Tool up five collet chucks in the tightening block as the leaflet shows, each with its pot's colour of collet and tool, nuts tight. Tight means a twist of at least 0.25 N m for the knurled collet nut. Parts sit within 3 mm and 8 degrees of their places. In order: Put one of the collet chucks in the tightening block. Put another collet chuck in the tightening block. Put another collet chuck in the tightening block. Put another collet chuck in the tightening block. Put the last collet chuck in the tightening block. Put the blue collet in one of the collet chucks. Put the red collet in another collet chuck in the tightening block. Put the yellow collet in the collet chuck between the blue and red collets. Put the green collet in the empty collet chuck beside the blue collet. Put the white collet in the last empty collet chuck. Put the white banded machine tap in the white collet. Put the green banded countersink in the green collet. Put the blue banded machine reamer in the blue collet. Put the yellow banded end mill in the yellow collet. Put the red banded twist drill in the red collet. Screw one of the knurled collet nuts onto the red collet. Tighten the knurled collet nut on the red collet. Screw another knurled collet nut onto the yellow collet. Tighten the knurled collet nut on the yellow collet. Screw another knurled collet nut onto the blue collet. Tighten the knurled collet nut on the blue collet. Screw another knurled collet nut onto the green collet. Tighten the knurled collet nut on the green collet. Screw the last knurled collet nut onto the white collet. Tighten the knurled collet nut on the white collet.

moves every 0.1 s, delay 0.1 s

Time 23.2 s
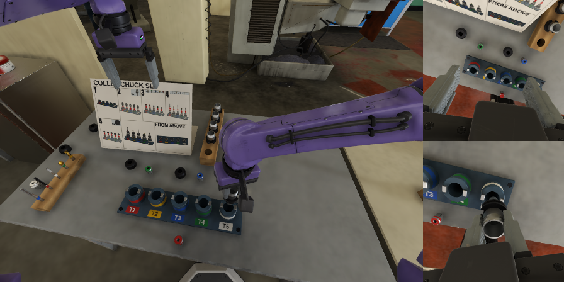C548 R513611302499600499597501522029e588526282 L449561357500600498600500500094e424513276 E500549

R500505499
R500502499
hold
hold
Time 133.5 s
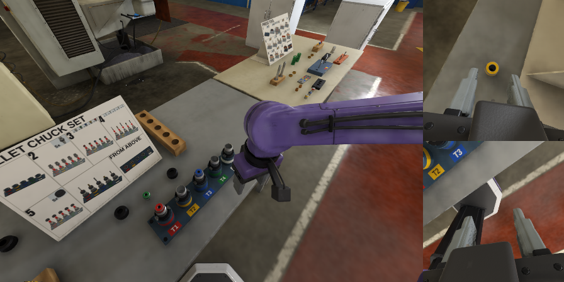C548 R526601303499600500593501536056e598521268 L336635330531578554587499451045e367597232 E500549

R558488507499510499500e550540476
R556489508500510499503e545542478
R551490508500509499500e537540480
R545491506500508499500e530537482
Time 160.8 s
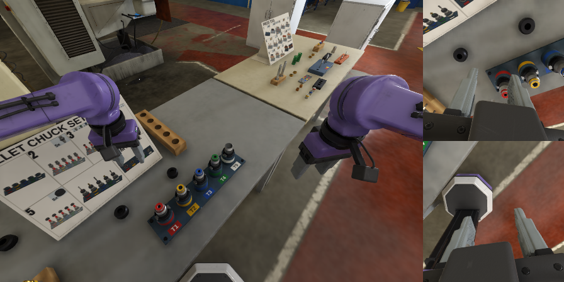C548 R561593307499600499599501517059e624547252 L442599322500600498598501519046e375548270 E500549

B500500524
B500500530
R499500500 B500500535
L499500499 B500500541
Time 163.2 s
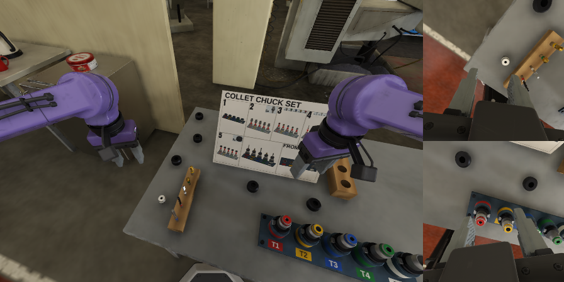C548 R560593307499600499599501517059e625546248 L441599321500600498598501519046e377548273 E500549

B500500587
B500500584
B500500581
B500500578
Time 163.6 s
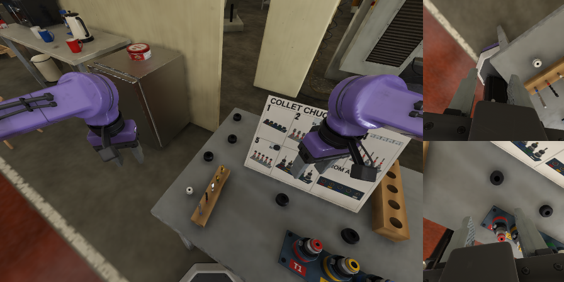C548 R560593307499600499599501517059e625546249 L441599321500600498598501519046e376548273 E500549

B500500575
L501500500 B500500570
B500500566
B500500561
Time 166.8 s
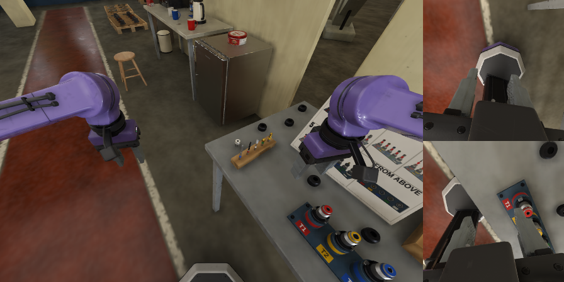C548 R561593306500600499599501517059e624547252 L442599321500600498598501519046e375548268 E500549

L502499498 B500500463
R501500499 B500500455
R501500501 B500500448
B500500441
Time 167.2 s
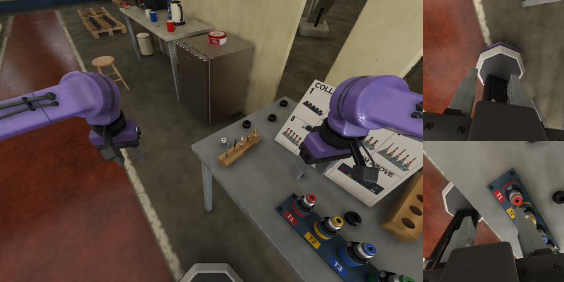C548 R561593307499600499599501517059e623547255 L442599322500600498598501519046e375548268 E500549

L501499500 B500500435
B500500430
R501500499 B500500425
B500500420
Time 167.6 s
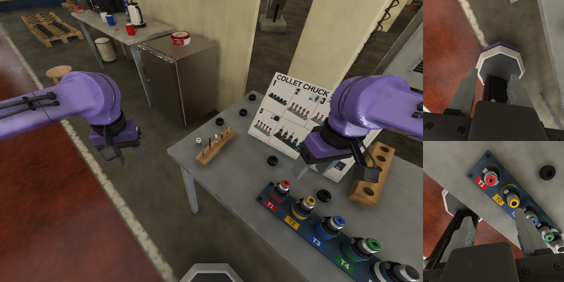C548 R561593306499600499599501517059e623547255 L442599322500600498598501519046e374548267 E500549

B500500416
L500500500500501500500 B500500414
B500500412
B500500411
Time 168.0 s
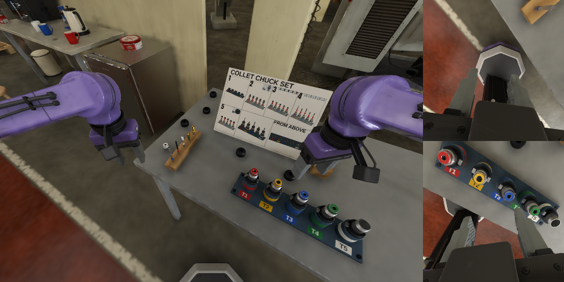C548 R561593306499600499599501517059e624547252 L442599322500600498598501519046e376548270 E500549

B500500410
B500500411
B500500412
B500500414
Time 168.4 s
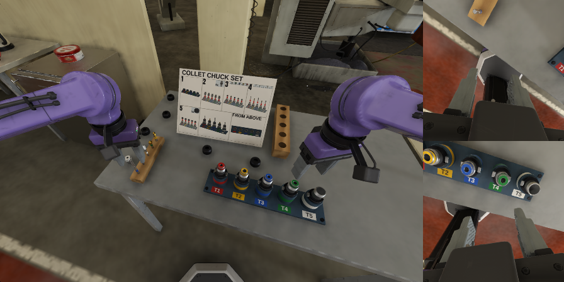C548 R561593306499600499599501517059e623547256 L442599322500600498598501518046e374548266 E500549

B500500416
B500500420
B500500425
B500500430
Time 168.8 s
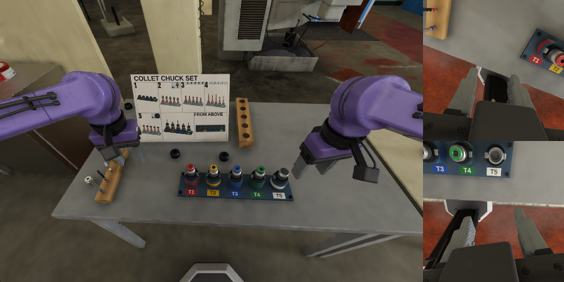C548 R561593306499600499599501517059e624547252 L442599322500600498598501518046e376548270 E500549

B500500436
B500500442
B500500449
B500500455
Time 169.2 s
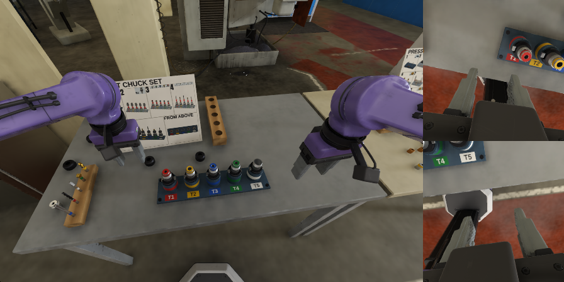C548 R561593306499600499599501517059e624547252 L442599322500600498598501518046e375548270 E500549

B500500463
R499500500 L499500499 B500500471
L499500499500499500500 B500500480
B500500489
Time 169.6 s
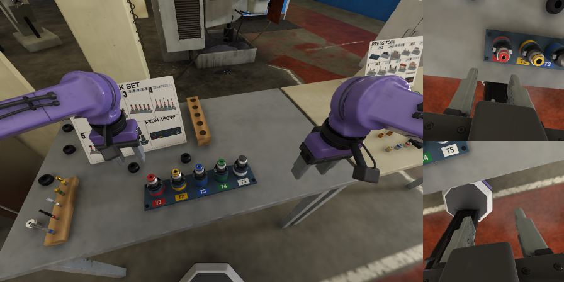C548 R561593306499600499599501517059e624547253 L442599322500600498598501518046e375548269 E500549

R498499501
L499500500
hold
R500500500
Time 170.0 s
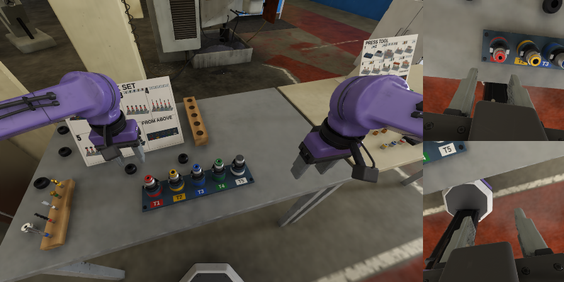C548 R561593307499600499599501517059e624547252 L442599322500600498598501519046e376548270 E500549

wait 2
R500500500 L495501498
L489502496
L480503493500499500500
L472504490
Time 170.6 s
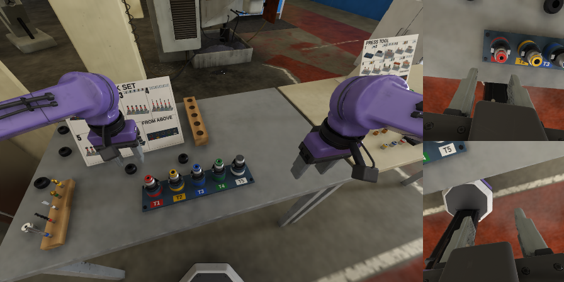C548 R561593307499600499599501517059e624547252 L441599321500600498598501519046e375548269 E500549

L462504487500498500500
L453505485500497500500
L447506482
L444507480500497500500
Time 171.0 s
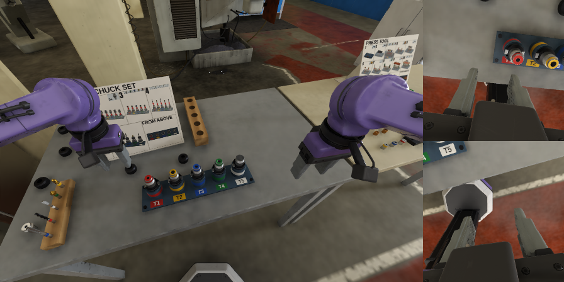C548 R561593307499600499599501517059e624547252 L431600318500600499598500520046e369555261 E500549

L443508479499497501500
L442508479499497501500
L443507479499497501500
L443506480
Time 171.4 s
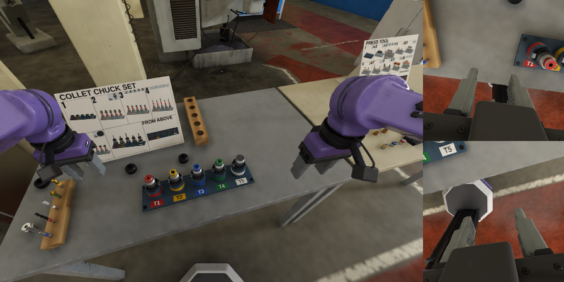C548 R561593307499600499599501517059e624547252 L413602313500600499597500524046e363569247 E500549

L442506479500497501500
L441507479500497501500e505531463
L441507479499497501500e505521462
L440507479499497501500e506511463
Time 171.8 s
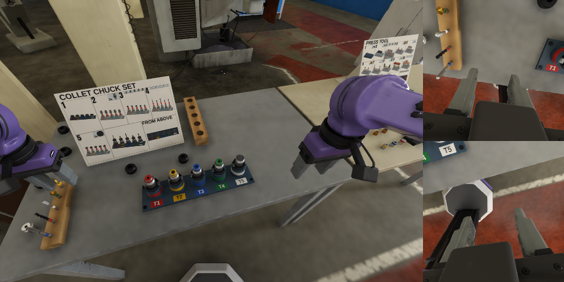C548 R561593307499600499599501517059e624547252 L395604307501600499597500526046e363583235 E500549

L440507479499497501500e506505464
L439507478499497501500e507501466
L439508478499497501500e507497468
L440510478500497501500e507495471
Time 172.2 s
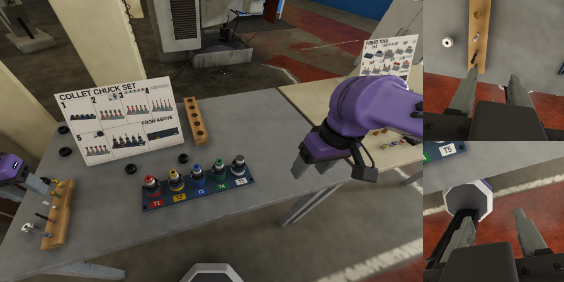C548 R561593307499600499599501517059e624547252 L377607301501600499596500529046e365586224 E500549

L444517479500497501500e507500475
L449525481
L459535485
L469542489
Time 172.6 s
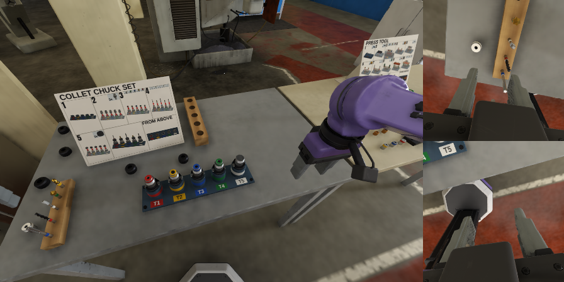C548 R561593307499600499599501517059e624547252 L359611295501600498595500532046e367586216 E500549

L482545493
L491543497
L497538499e509523497
L500532499e508520498
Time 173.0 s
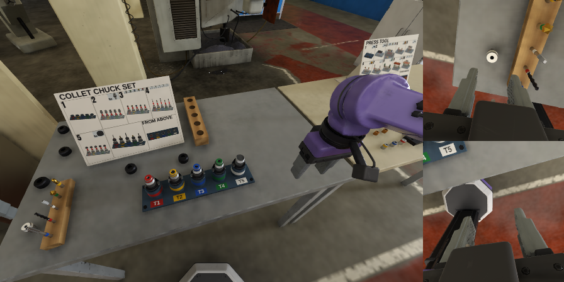C548 R561592307499600499599501517059e624546252 L352624292500600498595500532046e370593213 E500549

L500525499e507517498
L500518499e505512499
L500511500
hold
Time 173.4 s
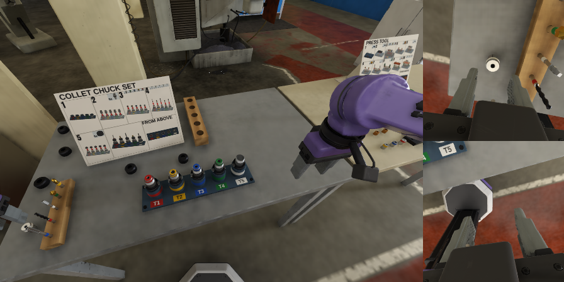C548 R561592307499600499599501517059e624546252 L351633292500600498595500532046e372598212 E500549

hold
hold
hold
L500504499500500500503
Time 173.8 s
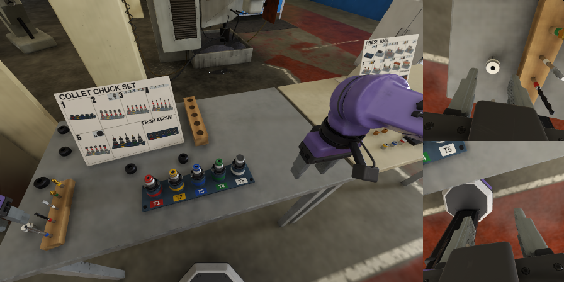C548 R561592307499600499599501517059e624546252 L351634292500600498595501532046e372599212 E500549

L500509499500500500496
L500517499
L500523500
L500526500
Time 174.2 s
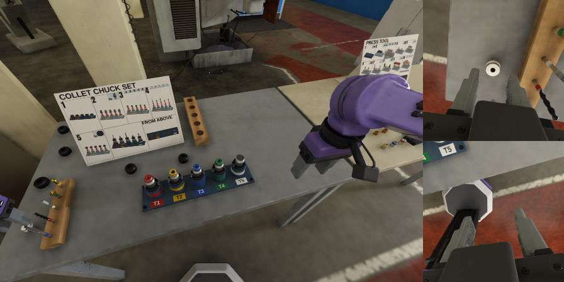C548 R561592307499600499599501517059e624546252 L351637291500600498595501532042e373600212 E500549

L500525500500500500496e507513500
L499520500e506512501
L499515499
L499509499
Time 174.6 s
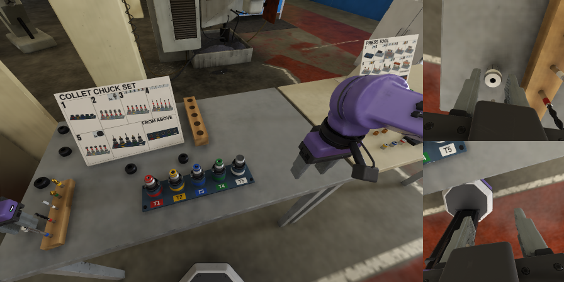C548 R561593307499600499599501517059e624546252 L351645291500600498595500532038e375604212 E500549

hold
hold
hold
hold
L500500500500500500463
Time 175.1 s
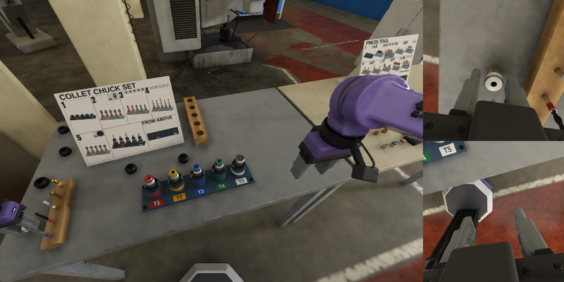C548 R561593307499600499599501517059e624546252 L351646291500600498595501532038e376606212 E500549

hold
hold
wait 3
L500496500
L500490500
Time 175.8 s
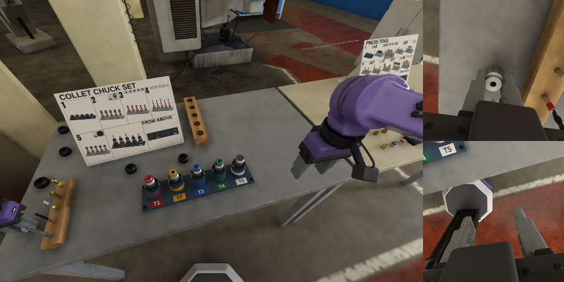C548 R561593307499600499599501517059e624546252 L351646291500600498595500532025e376606212 E500549

L500482501
L501474501
L501465501e491482503
L500456502e489478504
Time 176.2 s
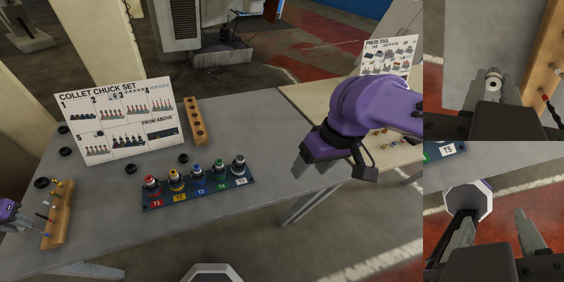C548 R561593307499600499599501517059e624546252 L351641291500600498595501532025e374603212 E500549

L500447502e487473506
L500441502e486469506
L501437501e486465507
L504437502e487464508
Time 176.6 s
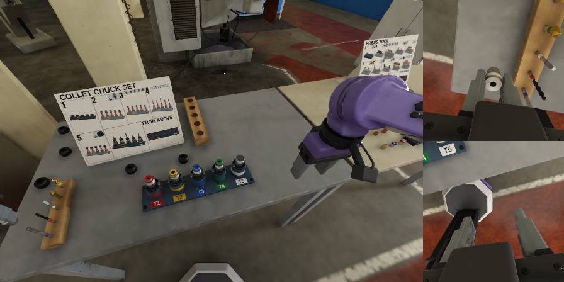C548 R561593307499600499599501517059e624547252 L351625292500600498595501532025e371596213 E500549

L517446507499501500500e488467510
L531458513499503500500
L545474519499504500500
L553486524500505500500
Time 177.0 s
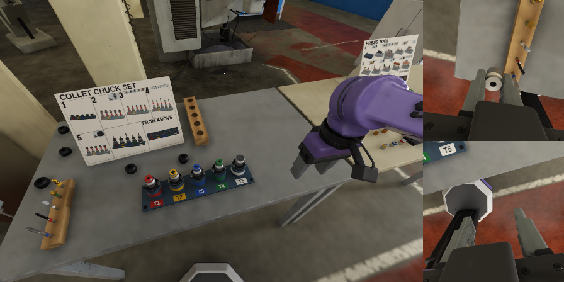C548 R561593307499600499599501517059e624546252 L356609294500600498595501531025e367586216 E500549

L558496526500505499500
L560500526500506499500
L560502525500506499500
L560502525500506499500
